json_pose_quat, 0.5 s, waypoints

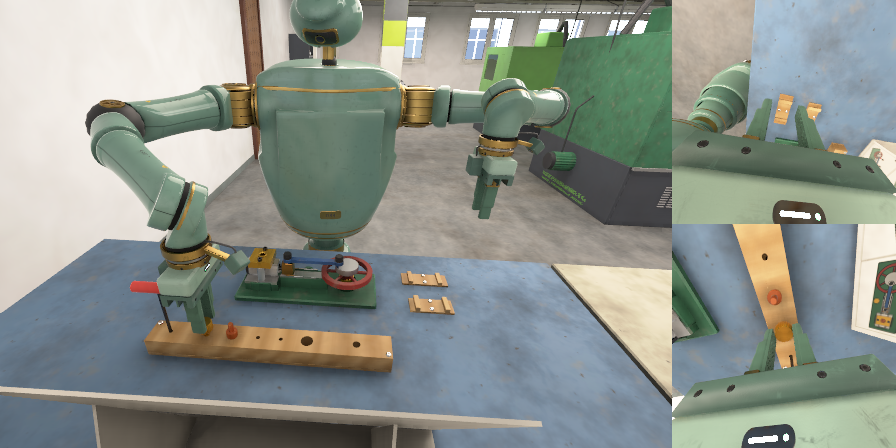R 548 -248 72, 0 0 -100, 99 -17 0, 24. L 383 301 183, 0 0 -100, 99 -17 0, 34. Base. Camera 982 -75 473, -88 10 -46, 10 99 2
{"right": {"position": [0.548, -0.248, 0.072], "rotation": [0.000, -0.765, -0.644, 0.000], "gripper": 0.024}, "left": {"position": [0.383, 0.301, 0.183], "rotation": [0.000, -0.766, -0.643, 0.001], "gripper": 0.034}, "base": [0.000, 0.000, 0.000]}

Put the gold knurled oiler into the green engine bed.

{"right": {"position": [0.515, -0.220, 0.115], "rotation": [0.000, -0.629, -0.777, -0.001], "gripper": 0.016}}
